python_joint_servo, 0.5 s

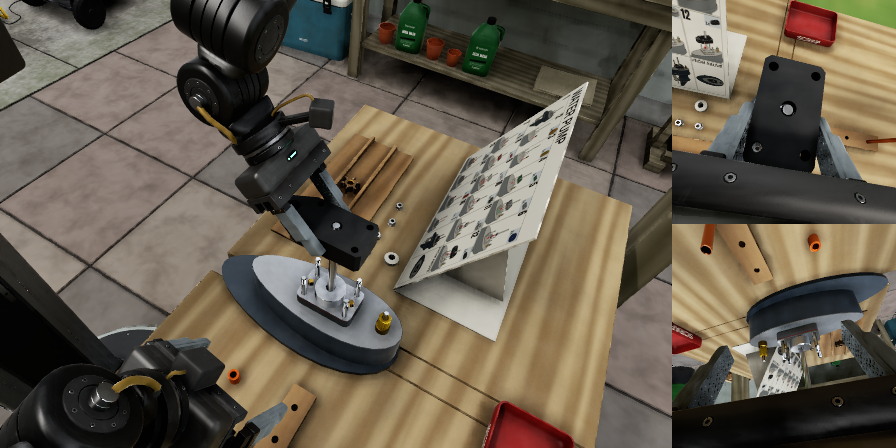R joints 49 23 -61 109 -70 -30 77, 466 -7 992, 17 56 -81, -96 29 0, 110. L joints 93 30 -117 132 -66 -56 -3, 501 188 1052, 64 -12 -76, -18 -98 0, 58. Torso joints 887. Base. Camera 602 -128 1468, -18 61 -77, 94 34 5
right.servo_j([0.863, 0.403, -1.070, 1.900, -1.225, -0.530, 1.346])
right.gripper.move(0.110)
left.servo_j([1.616, 0.532, -2.041, 2.308, -1.161, -0.979, -0.059])
left.gripper.move(0.058)
torso.move(0.887)
base.move(0.000, 0.000, 0.000)

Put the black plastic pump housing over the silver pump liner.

right.servo_j([0.864, 0.402, -1.070, 1.898, -1.225, -0.531, 1.346])
left.servo_j([1.532, 0.563, -2.026, 2.264, -1.080, -1.031, -0.190])
left.gripper.move(0.048)
